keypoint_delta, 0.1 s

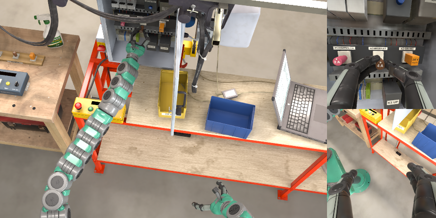R 206 1474 399, -36 77 53, 81 -3 59, 115, tips 0 -66 148, 12 66 148, -12 66 148. L -86 1419 1213, 26 -11 96, 97 2 -26, 9, tips 0 13 144, 12 -11 146, -12 -15 146. Camera 2731, 1 88 48, 100 -2 0

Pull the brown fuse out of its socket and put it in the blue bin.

R500500500496500498504500503t500499498i500500498m500500498 L501484487486531506503530500t500478488i500517491m500516493
